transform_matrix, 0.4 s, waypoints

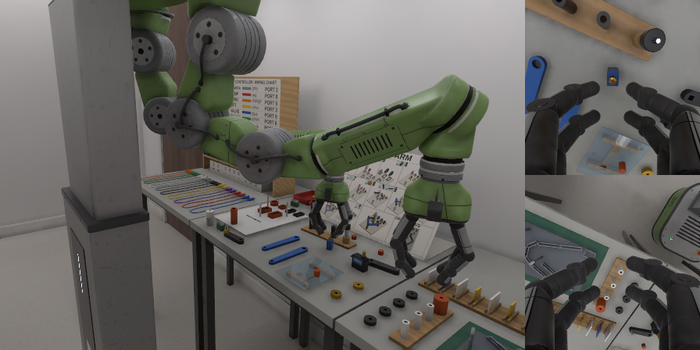R 236 -549 195, 0 0 -100, -45 89 0, 30, tips 18 -23 146, 18 23 147, -18 23 147, -18 -23 147. L 451 -155 69, 0 0 -100, 43 -90 0, 28, tips 18 22 147, 18 -22 147, -18 -22 147, -18 22 147. Base. Camera -290 -800 480, 59 77 -25, 80 -60 2
right matrix: -0.892 -0.451 0.003 0.236 -0.451 0.892 -0.001 -0.549 -0.002 -0.003 -1.000 0.195; gripper: 0.030; thumb: 0.018 -0.023 0.146; index: 0.018 0.023 0.147; middle: -0.018 0.023 0.147; ring: -0.018 -0.023 0.147
left matrix: 0.902 0.432 -0.002 0.451 0.432 -0.902 0.001 -0.155 -0.002 -0.002 -1.000 0.069; gripper: 0.028; thumb: 0.018 0.022 0.147; index: 0.018 -0.022 0.147; middle: -0.018 -0.022 0.147; ring: -0.018 0.022 0.147
base: 0.000 0.000 0.000

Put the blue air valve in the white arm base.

right matrix: -0.892 -0.451 0.003 0.236 -0.451 0.892 -0.001 -0.550 -0.002 -0.003 -1.000 0.195
left matrix: 0.910 0.414 0.001 0.451 0.414 -0.910 0.002 -0.155 0.001 -0.001 -1.000 0.029
